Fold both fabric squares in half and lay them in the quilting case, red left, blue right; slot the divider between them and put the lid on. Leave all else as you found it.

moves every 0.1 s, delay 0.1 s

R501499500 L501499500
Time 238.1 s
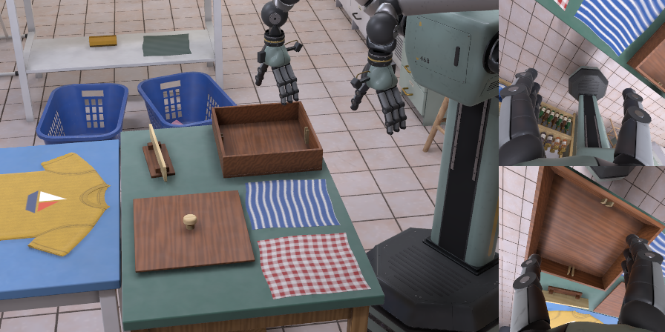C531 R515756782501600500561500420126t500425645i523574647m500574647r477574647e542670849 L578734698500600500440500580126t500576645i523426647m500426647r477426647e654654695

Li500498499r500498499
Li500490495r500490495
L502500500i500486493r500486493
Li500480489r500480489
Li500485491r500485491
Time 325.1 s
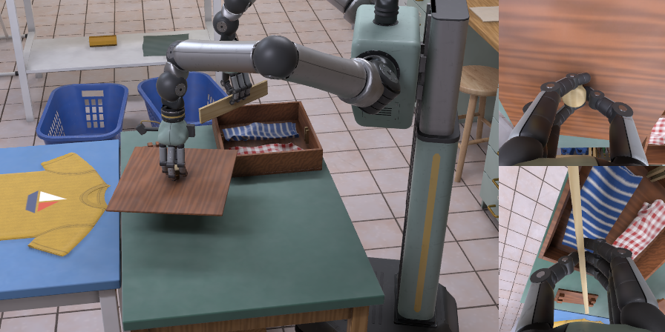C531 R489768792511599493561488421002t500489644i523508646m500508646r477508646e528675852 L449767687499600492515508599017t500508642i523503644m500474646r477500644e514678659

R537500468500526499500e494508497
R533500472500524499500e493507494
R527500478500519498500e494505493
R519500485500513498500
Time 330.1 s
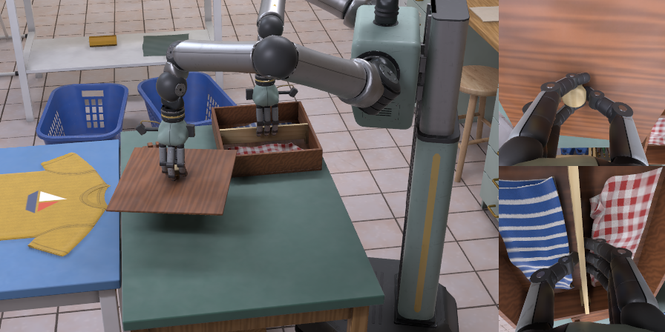C531 R509786774502599488514487402002t500489644i523508646m500508646r477508646e521688851 L449767687499600492515508599017t500508642i523503645m500474646r477501644e513678659

R501505501
R501505501
R501505501
R501505501
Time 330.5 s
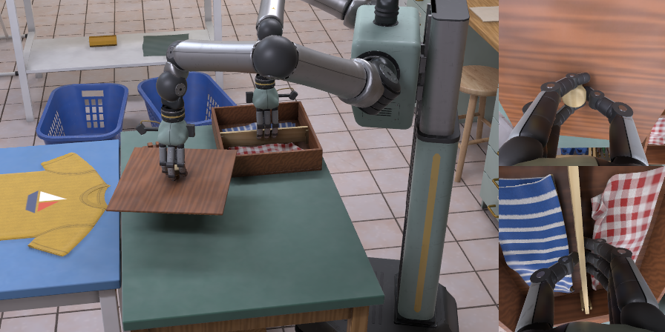C531 R509789774502599488514487402002t500489644i523508646m500508646r477508646e520690851 L449767687499600492515508599017t500508642i523503645m500474646r477501644e513678659

R501504501 Lt500480489m500529487
R501506501
R501508501
R501499501t500529482m500483492r500484492
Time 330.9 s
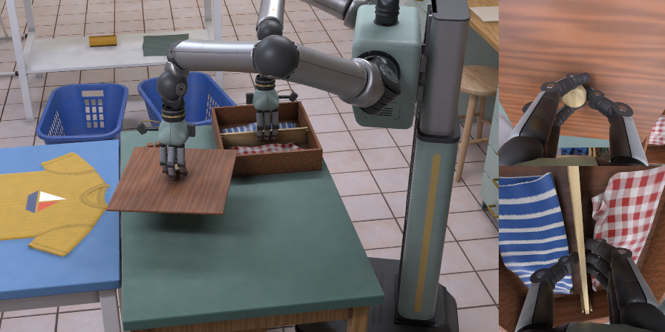C531 R509790774501599487514487402001t500489644i523508646m500508646r477508646e520691851 L449767687499600492515508599017t500508642i523503645m500474646r477501644e513678659

hold
hold
hold
hold
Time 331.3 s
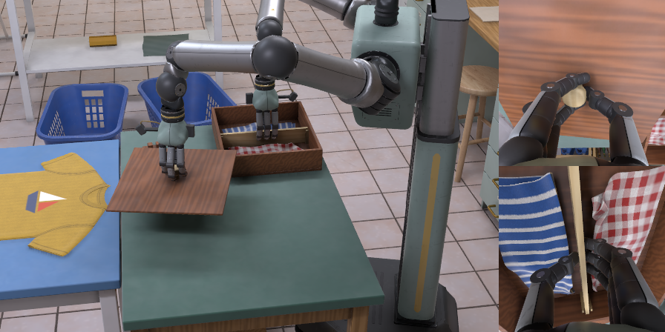C531 R509790774502599488514487402001t500489644i523508646m500508646r477508646e520691851 L449767687499600492515508599017t500508642i523503645m500474646r477501644e513678659

hold
Rt500521489i500488495m500488495r500488495
R502500501t500506498i500496499m500496499r500496499
Rt500499500i500501500m500501500r500501500
hold
Rt500500499
Rt500500499i500501500m500501500r500501500
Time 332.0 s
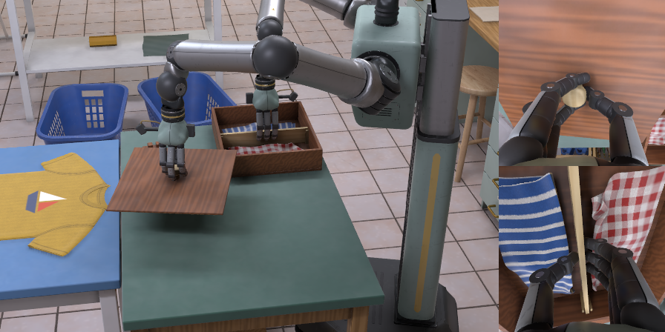C531 R509789774502599488514487402005t500487644i523510647m500510647r477510647e520691851 L449767687499600492515508599017t500508642i523503645m500474646r477501644e513678659

Rt500497500i500503500m500503500r500503500
Rt500492500i500509499m500510499r500509499
R501499501t500487501i500511500m500512500r500511500
Rt500487501i500512500m500512500r500512500
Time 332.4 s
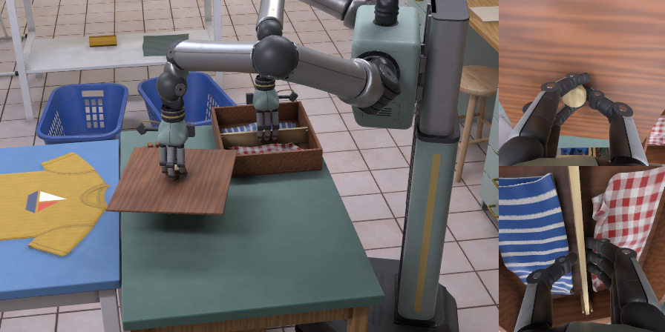C531 R509790774502599488514488402015t500482644i523515646m500515646r477515646e520691851 L449767687499600492515508599017t500508642i523503645m500474646r477501644e513678659

Rt500492501
hold
Rt500499500
hold
hold
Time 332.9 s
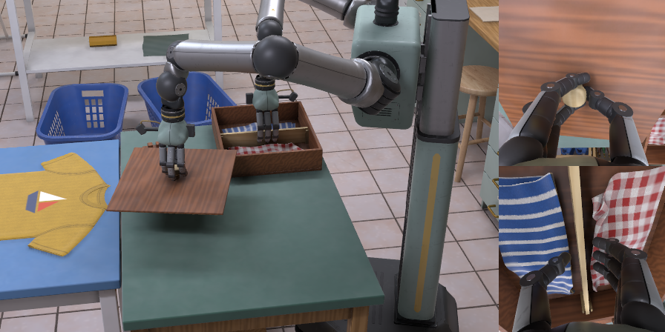C531 R509790774502599488514487402035t500473645i523525646m500525647r477525646e520691851 L449767687499600492515508599017t500508642i523503645m500474646r477501644e513678659

Lt500480490i500501500r500505497
R502497501t500498500i500502500m500502500r500502500
R502488501t500494500i500506500m500506500r500506500
R501476501t500491500i500509500m500509500r500509500 L503497503
R501463501500499500500t500489500i500511500m500511500r500511500 L508497510500499500500
R502456503500497500500t500488500i500511500m500511500r500511500 L514497520500498500500
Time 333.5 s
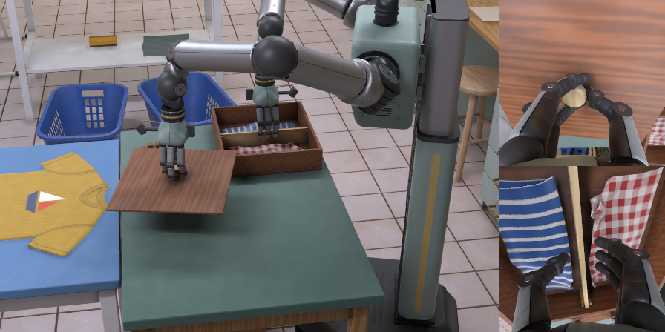C531 R509785774502599488514487402044t500469645i523530646m500530647r477530646e521688852 L449767687499600492515508599017t500508643i523503645m500474646r477501644e513678659

R501457512501489501500t500488500i500512500m500512500r500512500e518473509 L521497530500497501500
R499462520501481502500t500488500i500512500m500512500r500512500e520475513 L526497538500497501500
R498473525501476502500t500487500i500512500m500512500r500512500e518482514 L528498541500497500500
R497484528502473502500t500487500i500512500m500511500r500512500 L528498541500496500500
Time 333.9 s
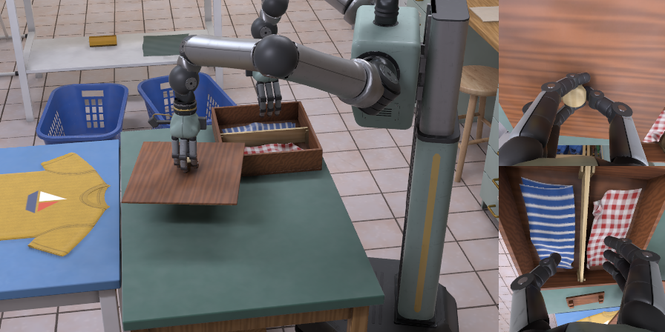C531 R509766779502599489530488405071t500456645i523544646m500544647r477544647e529677856 L457767699499600493511507599017t500508643i523503645m500474646r477501644e514677660

R497488529502471502500t500487500i500512500m500511500r500511500 L528499542500496500500
R497488528502471502500t500487500i500511500m500511500r500511500 L529499542500496499500
R498487528502472502500t500486500i500511500m500512500r500511500 L529498541500496499500
R498487529502471502500t500488500i500511500m500512500r500511500e518487509 L529498542500496500500t500480489r500504498e493492525
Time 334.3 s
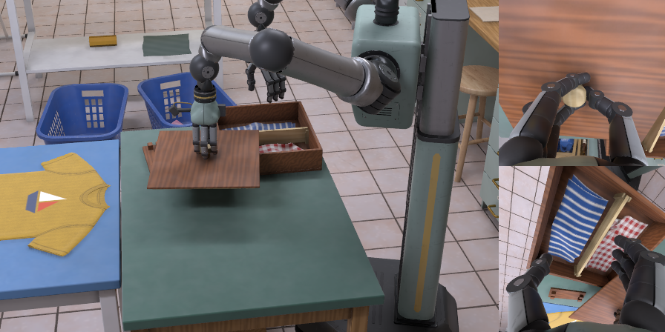C531 R507760791503600492567492426099t500441646i523558647m500558647r477558647e536672863 L469768717500600492505508600017t500508643i523503645m500474646r477501644e511676665

R498488529502471502500t500488499i500510500m500511499r500511499e522480505 L528498541500496500500e496485529
R498487528502471503500t500494501i500509500m500508500r500509500e522482505 L529498541500496500500e496487531
R498487528502472503500t500494500i500505500r500505500e518489506 L529498541500496500500e493493530
R497488528503471502500m500502500 L529499542501496500500e492497531
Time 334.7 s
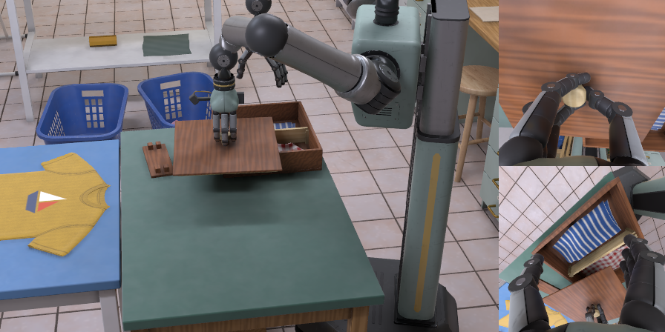C531 R506755804503600495592496462126t500427645i523572647m500572647r477572646e546665867 L482768735500600492499508600017t500508643i523503645m500474646r477501644e508671677

R497488528503472502500t500498499 L528499542501496500500e492498532
R498489524502475502500 L528499541500497500500e493499534
R499491518501481502500 L529498541500497500500e495500536
R500494512501488501500 L528498540500496500500e497499536
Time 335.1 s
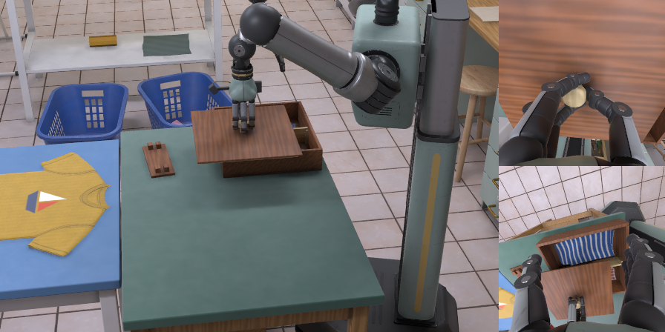C531 R504750816501600499600499503126t500425645i523574647m500574647r477574647e553662871 L494769754500600492493508599017t500508643i523503645m500474646r477501644e505670691

R501497506501494501500 L527498539501496499500e498500537
L525499535501496499500
L519499526
L513498517500499500500
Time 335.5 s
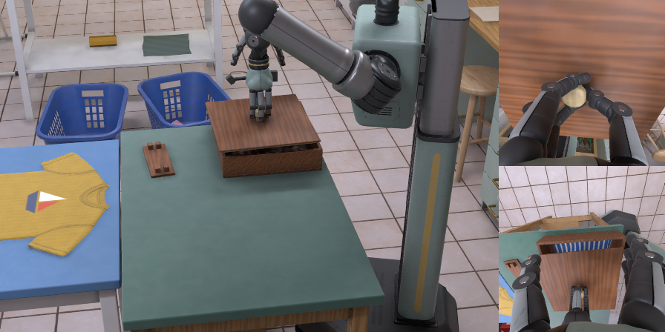C531 R504749819500600500599500514126t500424645i523574647m500574647r477574647e556662872 L506769771501600492487508599017t500508643i523503645m500474646r477501644e504670707

L506497507
hold
hold
Li500501499r500503499
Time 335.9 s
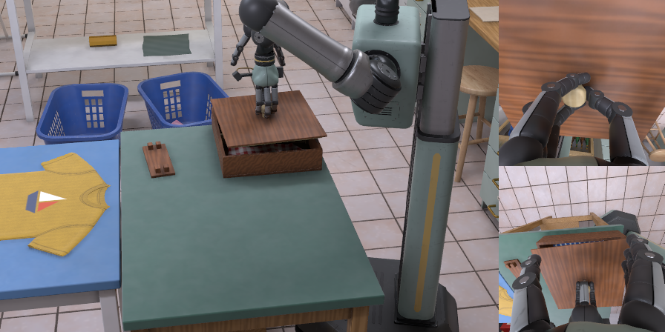C531 R504749819500600500599500514126t500424645i523574647m500574647r477574647e556662872 L509769776501600492486508599017t500508643i523503645m500474646r477501644e505670712

hold
R501499498 L501498498
R501499497
L501498498
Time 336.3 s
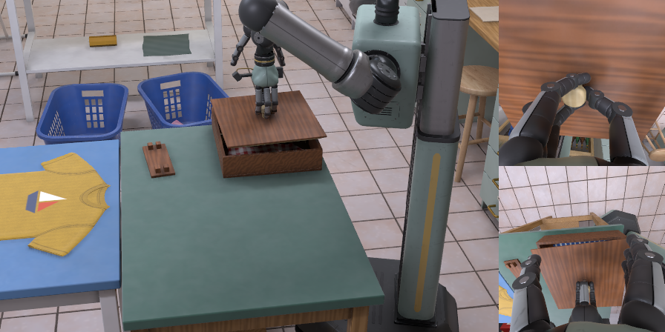C531 R504749819500600500599500514126t500424645i523574647m500574647r477574647e555662872 L509769775501600492486508599017t500508643i523503644m500474646r477500644e504670711

hold
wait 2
L500499499
L500501499500501501500
L500503499500502501500
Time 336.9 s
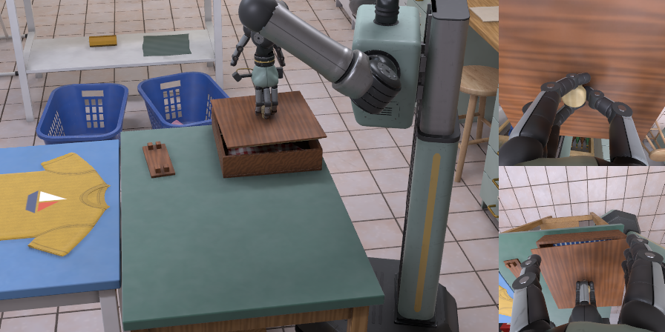C531 R504749819500600500599500514126t500424645i523574647m500574647r477574647e555662872 L509770775501600492486508599017t500508643i523503644m500474646r477500644e504670711

L500503500
L500503500501502501500i500499500m500529487r500504498
L500503500501502501500
L500503499500502500500
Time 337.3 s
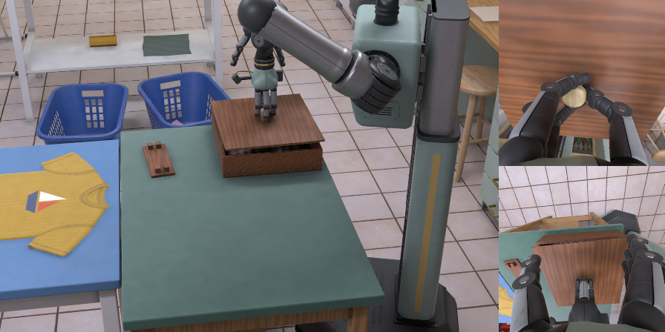C531 R504749819500600500599500514126t500424645i523574647m500574647r477574647e555662872 L508772775500600493489507599017t500508643i523503644m500474646r477500644e504671712

L500503499500501500500
L500503499
L501503499
L501503499
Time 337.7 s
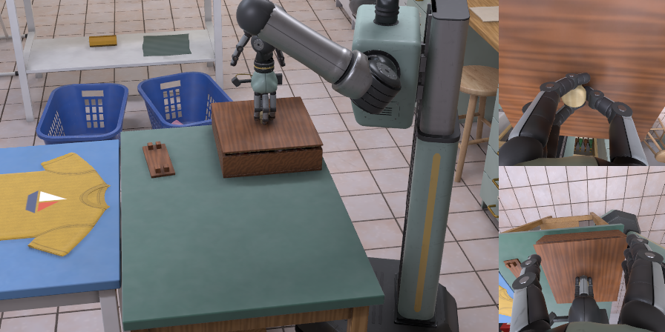C531 R504749819500600500599500514126t500424645i523574647m500574647r477574647e555662872 L508775775500600493491507599017t500508643i523503644m500474646r477500644e503673712

L501503499
L501503499
L501503499
L501503499
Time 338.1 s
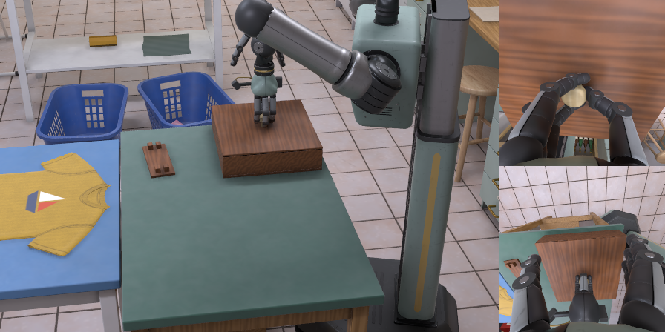C531 R504749819500600500599500514126t500424645i523574647m500574647r477574647e555662872 L508777775500600493491507599017t500508643i523503644m500474646r477500644e502674713

L501505499
R500499499
L501498499
hold
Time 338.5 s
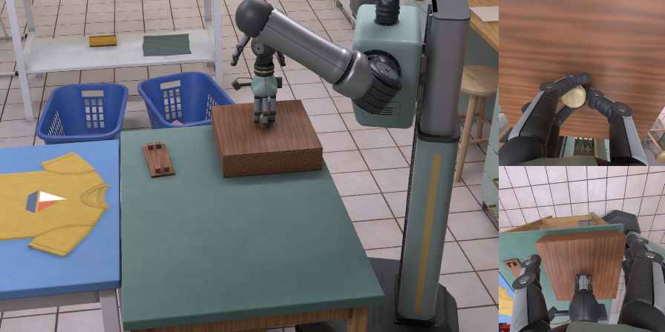C531 R504748818499600500599501514126t500424645i523574647m500574647r477574647e555661872 L508777775499600493491506599017t500507642i523502644m500473646r477500644e502674713

hold
R502499499
hold
L501498499
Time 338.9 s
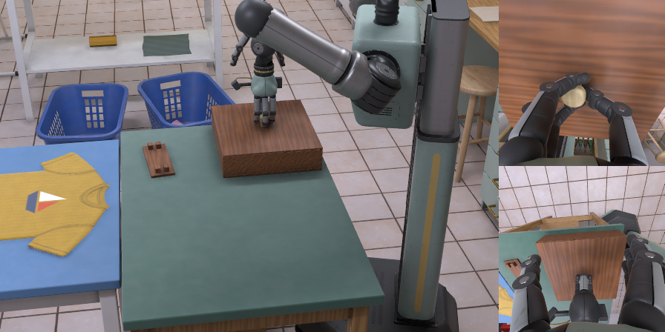C531 R504749819500600500599500514126t500424645i523574647m500574647r477574647e555662872 L508777775500600493491507599017t500508642i523502644m500473646r477500644e502674713

L501500499t500489495m500517494r500502499
Lt500499500m500502500r500501500
Lt500501500i500499500m500499500r500499500
R501499499
Lt500501500i500498500r500499500
Lt500502500i500498500m500500499r500498500
Lt500506500i500494500m500497499r500494500
Lt500513502i500484502m500492500r500484501
Lt500520503i500478502m500487501r500474502
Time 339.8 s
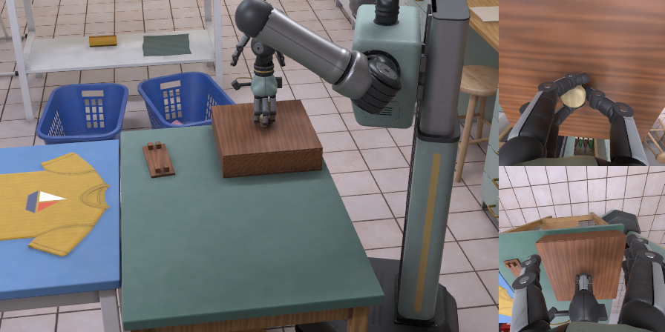C531 R504749819500600500599500514126t500424645i523574647m500574647r477574647e555662872 L508777776500600493491507599022t500509642i523502643m500470646r477499644e502674713

Lt500526503i500468503m500487501r500468502
L502500498t500530502i500464501m500488501r500470500
Lt500532500i500475500m500490500r500485500
Lt500529499i500490501m500492500r500495501
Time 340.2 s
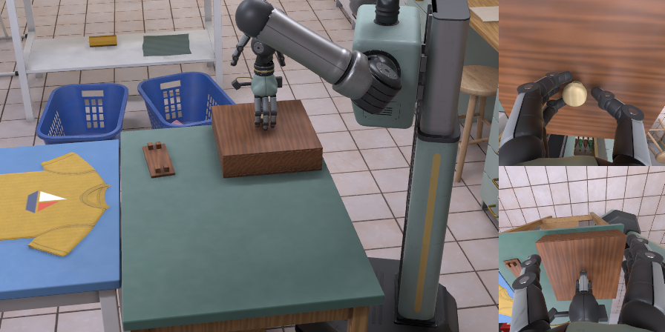C531 R504748818499600500599501514126t500424645i523574647m500574647r477574647e555662872 L508777775499600493490507599054t500527643i523471646m500455647r477467646e502674713

Lt500523499i500500501m500496500r500502501
Li500503501m500499500
Lt500508500m500502499
Lt500502501m500502500
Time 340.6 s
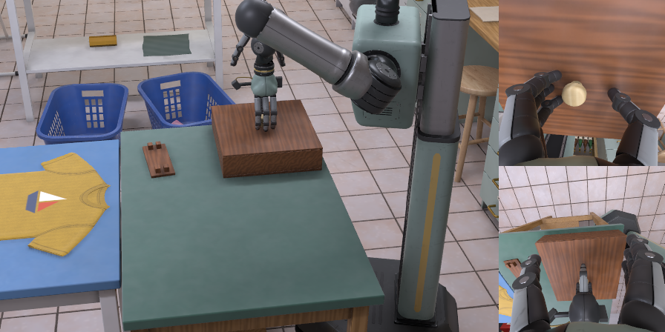C531 R504749819500600500599500514126t500424645i523574647m500574647r477574647e555662872 L508777775500600494490506599086t500552643i523462646m500449647r477463647e502674712

Lt500498502i500501500m500503500
Lt500494502
Lt500492502m500503500
Lt500490502m500503500
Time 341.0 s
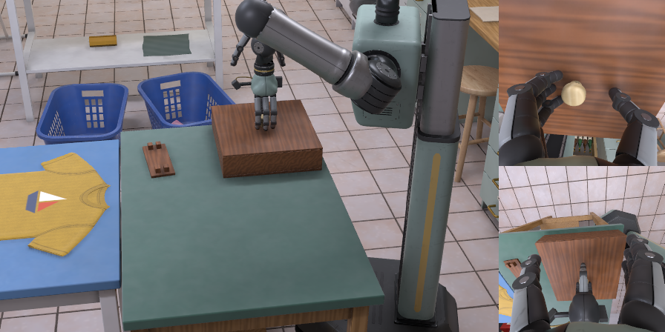C531 R504749819500600500599500514126t500424645i523574647m500574647r477574647e555662872 L508776776499600494490506599082t500552644i523463647m500452647r477463647e502674712

Lt500488501m500503500
Lt500486501m500503500
Lt500486500m500503500
Lt500486500m500503500
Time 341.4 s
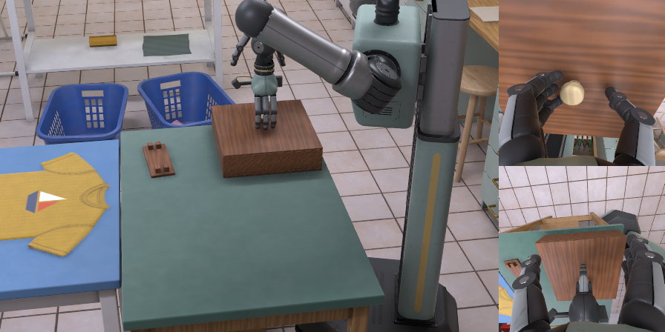C531 R504749819500600500599500514126t500424645i523574647m500574647r477574647e555662872 L508776776499600495490505599072t500545645i523463647m500455647r477463647e502674712

Lt500487499m500503500
Lt500489499m500504500
hold
L501498497m500503500
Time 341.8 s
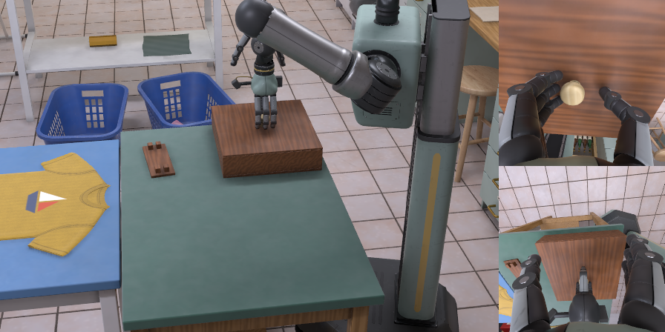C531 R504749819500600500599500514126t500424645i523574647m500574647r477574647e555662872 L508776776499600495490505599059t500536645i523463647m500459647r477463647e502674712

L501488497m500503500
L501474499t500501500m500503500
L501461499t500505501m500503500
L501454499t500506501e517475492
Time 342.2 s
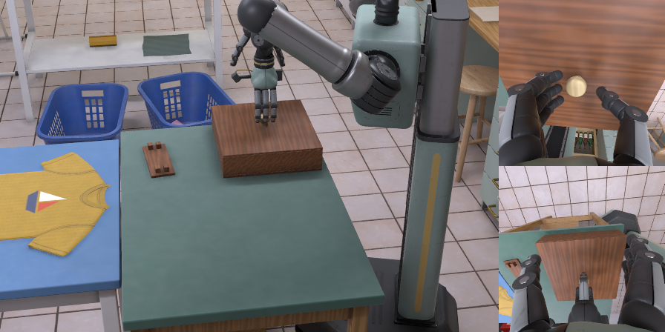C531 R504749819500600500599500514126t500424645i523574647m500574647r477574647e555662872 L508769775500600493490507599053t500532644i523463647m500462647r477463647e504671711

L500454499t500505500e525467493
L500460499e524470495
L501470499
L501482499t500501500
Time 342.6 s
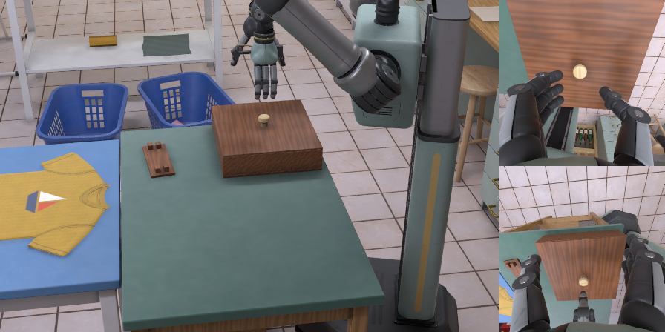C531 R504748819500600500599501514126t500424645i523574647m500574647r477574647e555661872 L508750775499600493490507599056t500537645i523463647m500463647r477463647e513658708

L500492499
hold
hold
hold
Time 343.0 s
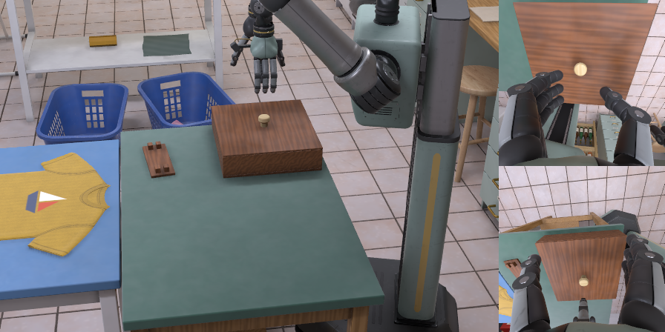C531 R504749819500600500599500514126t500424645i523574647m500574647r477574647e555661872 L508747775500600493491507599057t500538645i523463647m500463647r477463647e515656707

hold
hold
hold
hold
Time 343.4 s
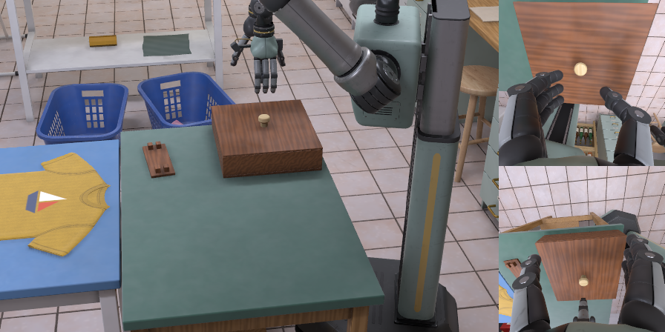C531 R504749819500600500599500514126t500424645i523574647m500574647r477574647e555661872 L508747775500600493491507599057t500538645i523463647m500463647r477463647e515656707

hold
hold
hold
hold
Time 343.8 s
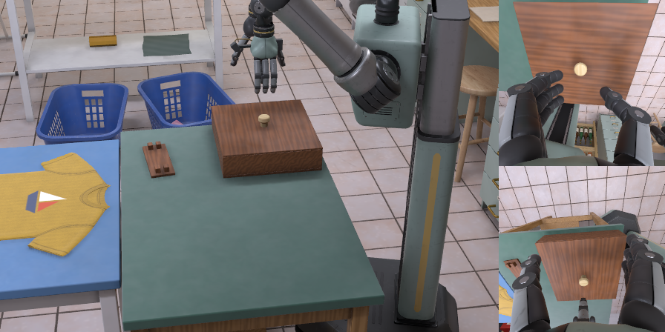C531 R504749819500600500599500514126t500424645i523574647m500574647r477574647e555661872 L508747775500600493490507599057t500538645i523463647m500463647r477463647e515656707

done
